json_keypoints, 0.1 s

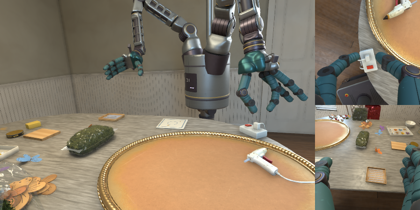R 674 -35 288, 63 66 -41, 73 -68 5, 202, tips 0 -119 232, 37 116 235, 0 116 235, -37 116 235. L 313 697 145, 9 27 -96, 94 -35 -1, 45, tips 0 38 232, 37 -164 206, 0 -35 235, -37 -164 206. Camera 1059 1201 376, -43 -87 -24, -89 46 -6
{"right": {"points": [598.1, -113.3, 337.2, 592.7, 40.4, 282.0, 755.5, -109.8, 293.7], "thumb": [0.0, -119.0, 232.1], "index": [36.8, 116.3, 234.7], "middle": [0.0, 116.3, 234.7], "ring": [-36.8, 116.3, 234.7]}, "left": {"points": [302.6, 664.6, 259.7, 343.2, 686.0, 144.2, 282.4, 708.4, 145.1], "thumb": [0.0, 38.1, 231.9], "index": [36.8, -164.4, 206.1], "middle": [0.0, -34.9, 234.6], "ring": [-36.8, -164.3, 206.2]}}

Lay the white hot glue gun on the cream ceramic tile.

{"right": {"points": [598.0, -112.7, 337.4, 592.9, 40.9, 282.2, 755.5, -109.3, 294.1]}, "left": {"points": [342.4, 698.3, 256.6, 383.9, 721.8, 141.7, 321.9, 742.3, 142.0], "thumb": [0.0, 38.2, 231.6], "index": [36.9, -164.3, 206.2], "middle": [0.0, -35.6, 234.2]}}
